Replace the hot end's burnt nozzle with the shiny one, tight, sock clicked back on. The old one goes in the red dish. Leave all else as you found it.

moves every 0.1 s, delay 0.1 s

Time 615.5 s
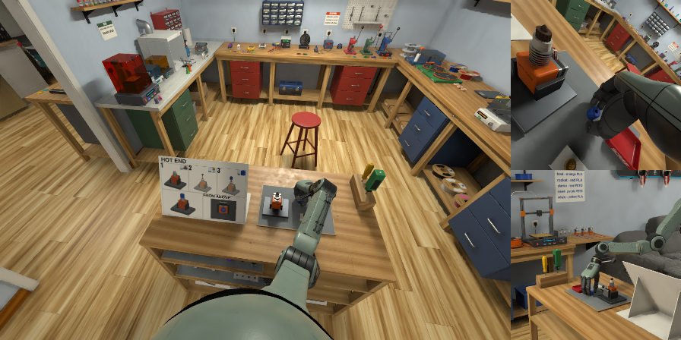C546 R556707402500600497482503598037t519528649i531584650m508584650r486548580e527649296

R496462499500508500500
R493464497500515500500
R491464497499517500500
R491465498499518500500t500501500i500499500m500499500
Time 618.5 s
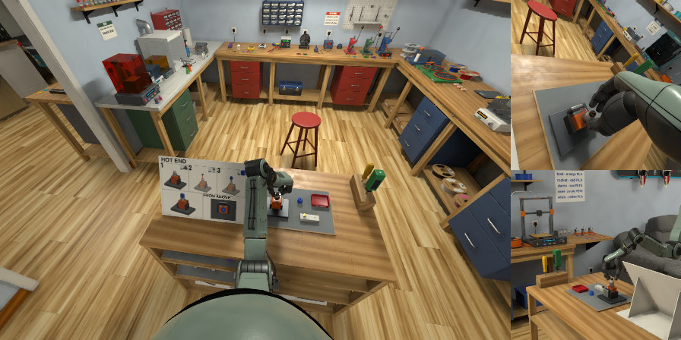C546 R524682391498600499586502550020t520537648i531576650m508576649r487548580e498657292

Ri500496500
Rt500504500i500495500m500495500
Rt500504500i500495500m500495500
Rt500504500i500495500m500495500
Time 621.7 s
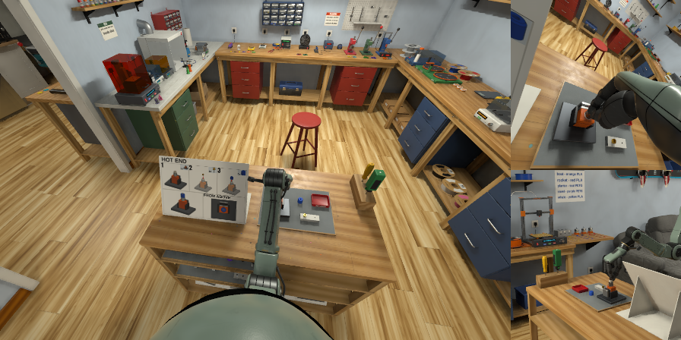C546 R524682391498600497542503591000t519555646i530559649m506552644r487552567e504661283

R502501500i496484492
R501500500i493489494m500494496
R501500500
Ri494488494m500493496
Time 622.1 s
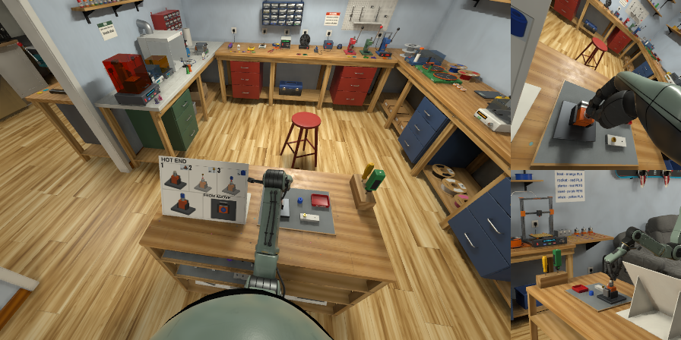C546 R523683389498600497542503591000t520556645i530559649m507552644r487552567e503662282

Ri495484493
hold
Rt505529485i494485493
Ri493489494
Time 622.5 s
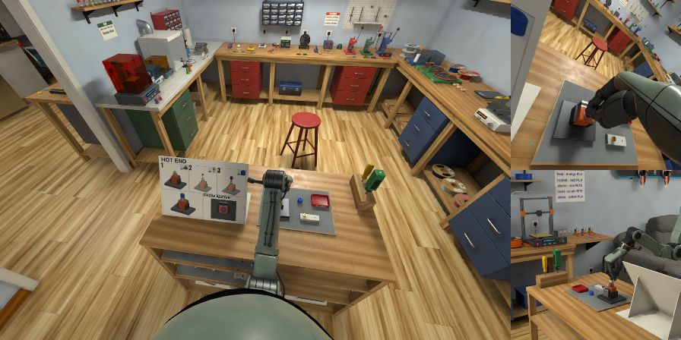C546 R523683389498600497542503591000t520557645i533555648m507552644r487552567e503662282

R502499502t504529484
R502498502t504529484
R502497503i494486493
R502496503
R502495502
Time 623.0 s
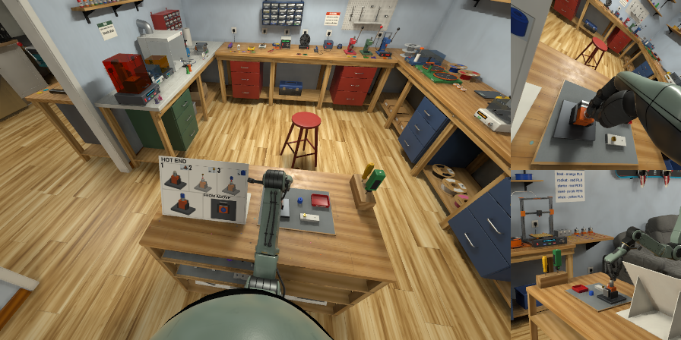C546 R523682389498600497542503591000t520557646i531558649m507552644r487552567e503661282

R502495502
R502495502
R501495501t504525487i495487493m500494497
R500494501t504526486r500499500
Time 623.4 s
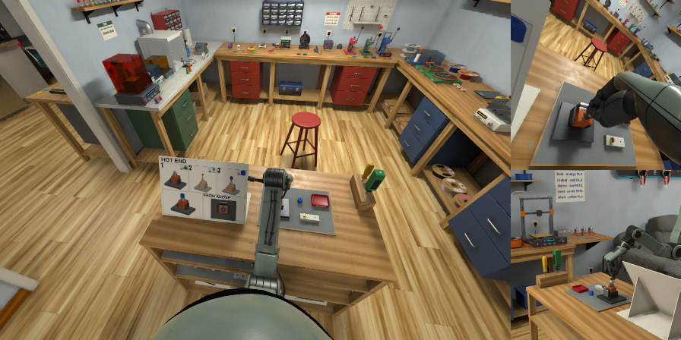C546 R524680390498600497542503591000t520558645i531558649m507553644r487552567e503661283

R500494500i495486493m500493497
R500493499t505527485i495485493
R500494500t505527485m500492496
R500497500i492488494
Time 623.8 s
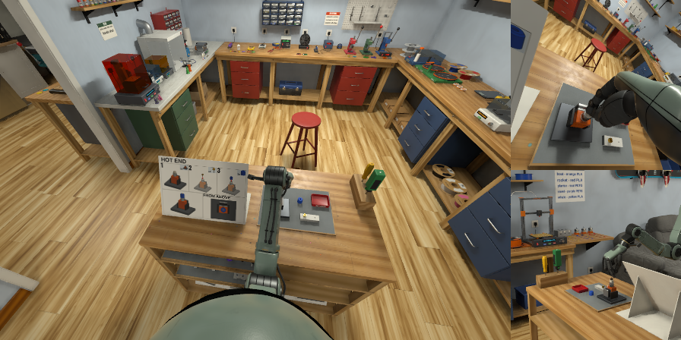C546 R524677390498600498542503591000t521562644i534557648m507551643r487551568e504660284

R500499500t503521488i492488494m500495497
Rt503520489m500496498
Rt506523487i497483491m500497499
R500499500500501500500t506522488i497483492
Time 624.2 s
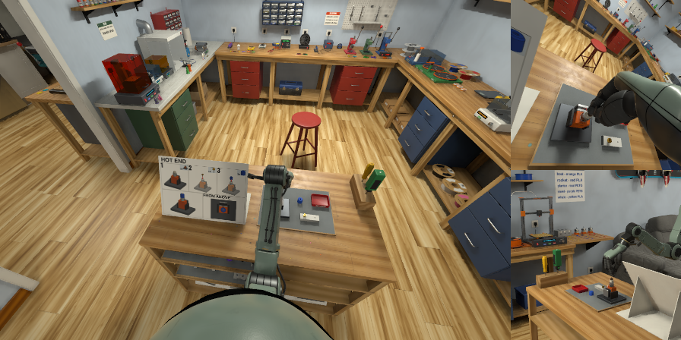C546 R524677390498600497542503591000t517563643i528560649m506548641r487551568e504660284

R501499501500507500500t505513493i499488494m500502502r500499503
R501498502500513500500t503497501i500498499m501509506r500497507
R500498502500515499500t500481505i500508501m502518507r500497509
R500498502500515499500t500483506i500505501m501515508r500498508
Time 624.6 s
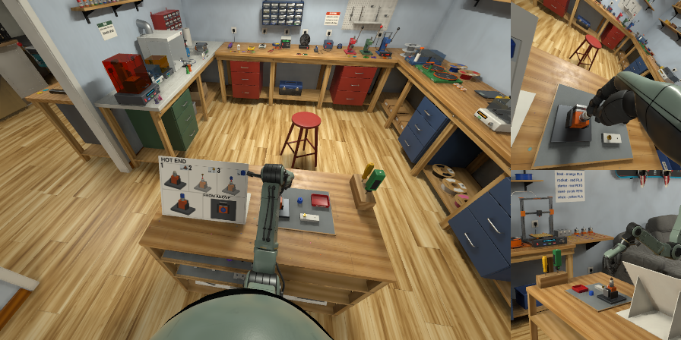C546 R524676390498600498554503584000t520564643i531560649m506550642r487549572e502660286

R500498501500516500500t500480506i501507501m501518508r500500506
R501497501500516500500t499482506i499504501m502516508
R501497502500515500500t499478506i500507501m502519508
R500497502500515500500t499481506i500504501m502516508
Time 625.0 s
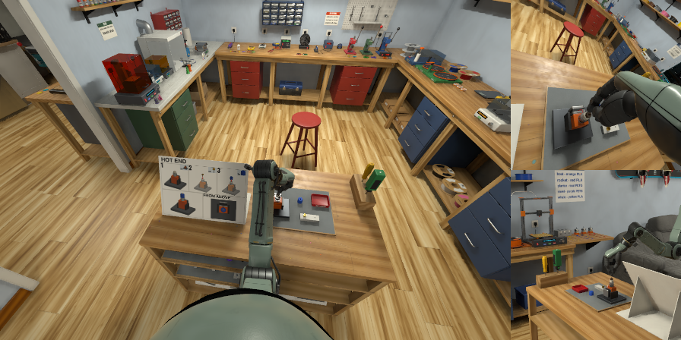C546 R524675391498600499573503568000t520564642i532563649m507552641r487548580e500658290

R501497502500516499500t499478507i501507501m501519509
R501498501499515499500t499474507i500510501m501522509
R500499501499508500500t499471507i500514501m501521508
R500499501500502500500i500513502
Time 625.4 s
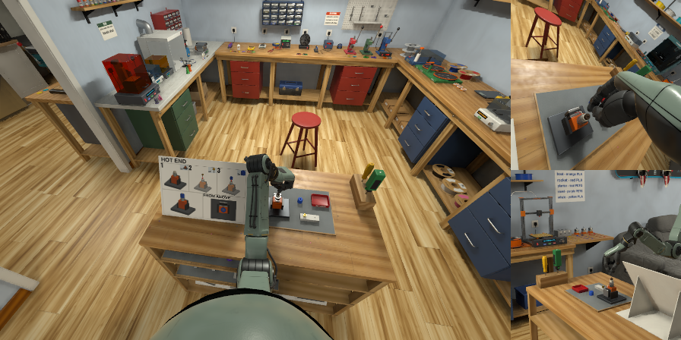C546 R525674391498600499586502551000t520564641i532565648m507553640r487548580e498655294

Rm501520507
Ri499502500
hold
Rt500499500i499501500
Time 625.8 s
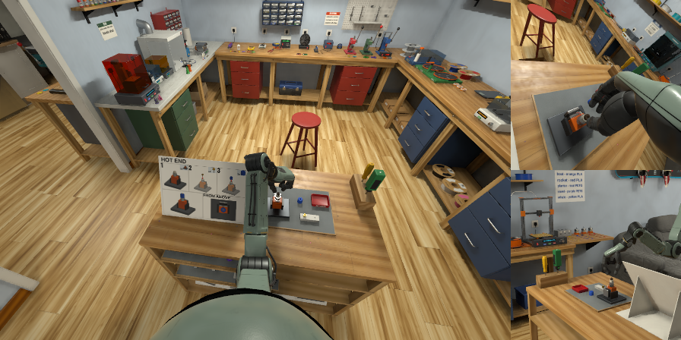C546 R525674391498600499586502550023t519535649i531577650m508577650r487548580e498655294

Rt500494501i499507502m500497498
Rt500480503i497523504m499483483
Rt500466502i495536502m499476463
Rt500462498i492537497m500480448
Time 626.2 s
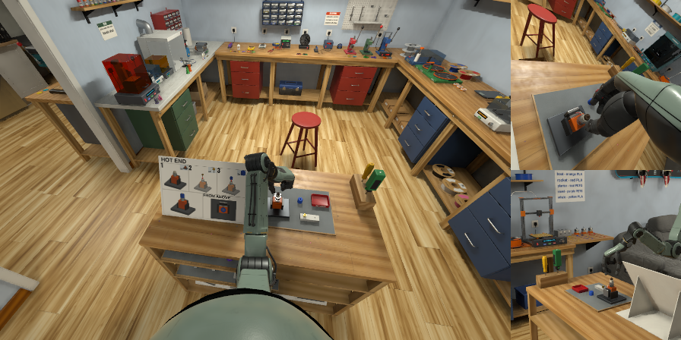C546 R525674391498600499586502550045t519517652i528600654m507560632r487548580e498655294

Rt500470496i493525495m501491463
Ri494512496
Rm500500494
Rm500501495
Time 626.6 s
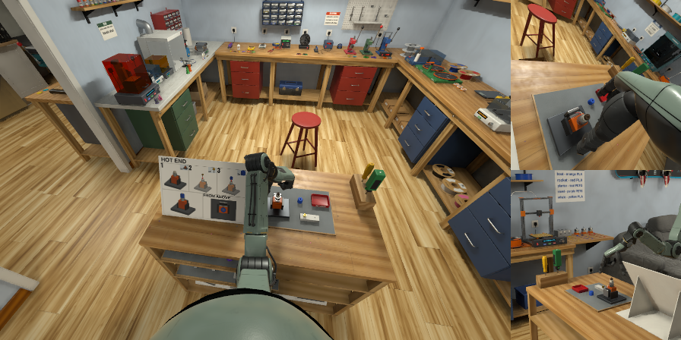C546 R525674391498600499586502550082t519488648i520624649m508551594r487548580e498655294

hold
Rt500506501i499498500
R500501500t500508501i499495501m500500499
R500503500t500508501i499494501
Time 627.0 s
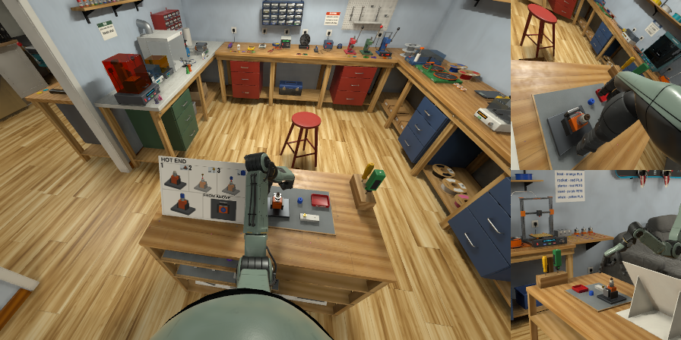C546 R525674391498600499586502550076t519492648i519622649m508552590r487548580e498655294

R500503500t500508500i500493501
R501503500t500506500i500491501
R501503500t500508500i500490500
R500503500t500508500i500490500
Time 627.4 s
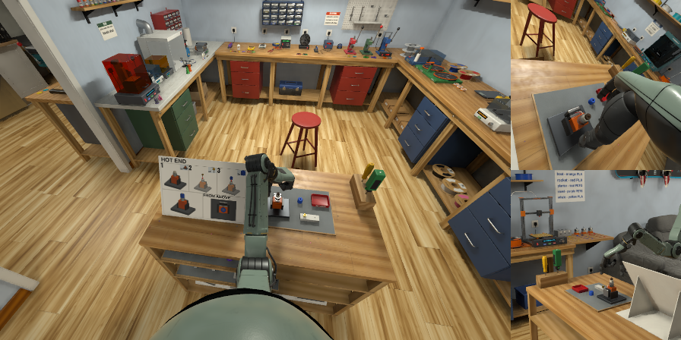C546 R525676391498600499586503550062t519501649i519612650m508552590r487548580e498655293

R500503500t500510500i500490500
R500503500t500511500i500490500
R500504501t500511500i500489500
R500505501t500510500i500489500
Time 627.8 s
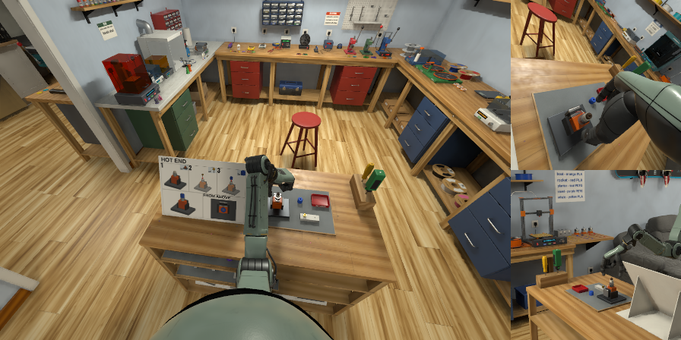C546 R525678391498600499586502550043t519513649i519599650m508552590r487548580e498656293

R500505500t500510500i500489500
R500506500t500509500i501489500
R500506500t500509500i501489500
R501506500t500509500i500494500
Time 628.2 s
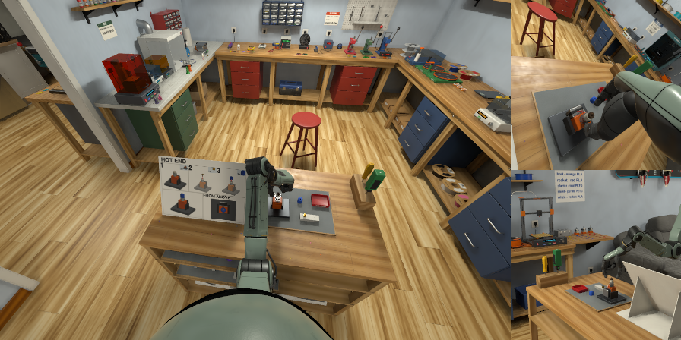C546 R525680391498600499586503550025t519525649i520586650m508552590r487548580e498656292

R500506500t500510500i500495500
R500505499t500503500i500495500
Rt500504500
Rt500504499i500495499
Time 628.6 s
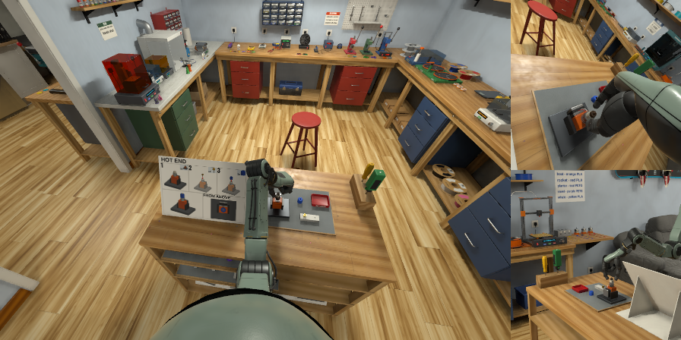C546 R525682391498600499586502550015t519532649i520579650m508552590r487548580e498657291

R500500500t501515496i502486496m500500497r500500497
Rt500501500i500499500m500501500r499500500
Rt500503499i500496499m500500499r500500499
Rt500497501i500502501m500500502r500500501
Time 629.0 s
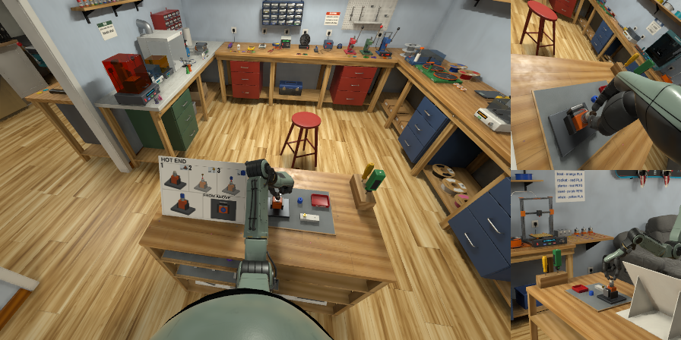C546 R525682391498600499586502550006t520539647i521574649m508552588r486548579e498657291

Rt501510497i502490497m500500498r500500498
Rt502518494i503482494m500500496r500500496
Rt500498501i499505501m500500501r500500501
Rt500502500i500498500m500500502r500500502
Rt501511497i502489497m500500499r500501499
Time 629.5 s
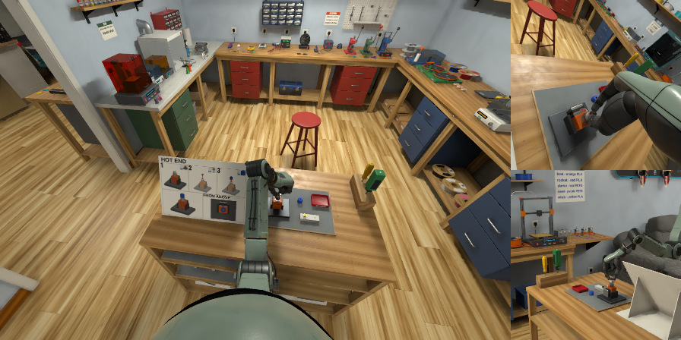C546 R525682391498600499586502550003t520541647i521573649m508552588r486548578e498657291

Rt502520493i503480492m500500496r500500496
hold
Rt502520493i503480492m500500496r500500497
Ri503481493m500500496r500501497
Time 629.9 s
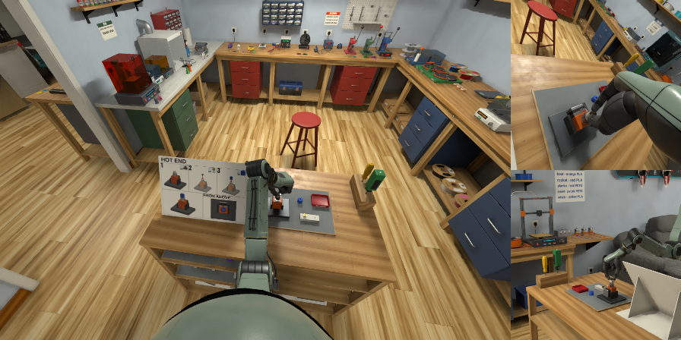C546 R525682391498600499586502550000t520543647i522570648m508552584r486548574e498657291

Rr500501497
Rm500500496r500501497
R500500500500499500500
R500500500500495500500m500500496r500501497
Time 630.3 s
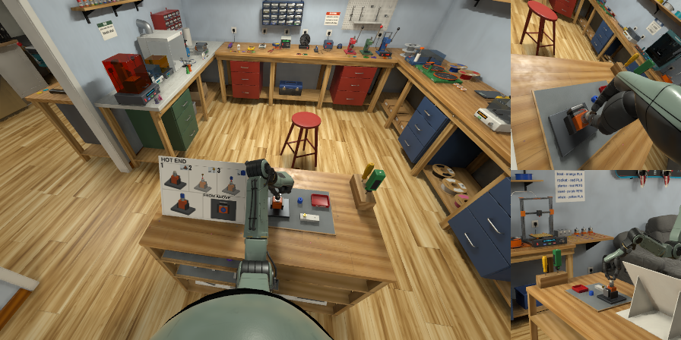C546 R525682391498600499586503551000t520543647i522570649m508553579r486550570e498657291

R500500500500489500500
R500500500500487500500m500501498r500501498
R500501500500488500500
R500501500500492500500
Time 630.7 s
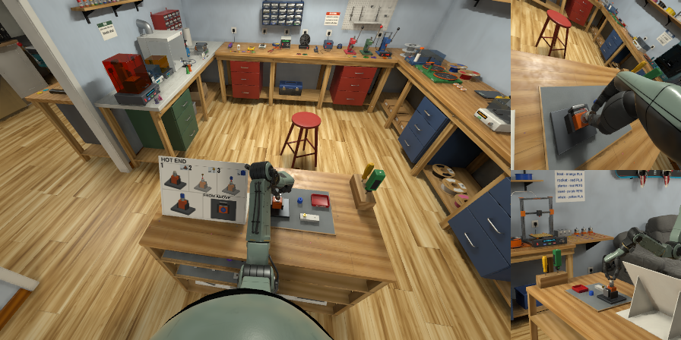C546 R525682392498600498576503565000t521543647i521571649m508553577r486551568e500658289

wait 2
Rt500515495i503485494m500500499
Rt500505499i501495499m500500499
Rt500499500i500501500m500500501
Rm500500501
Rt500499500
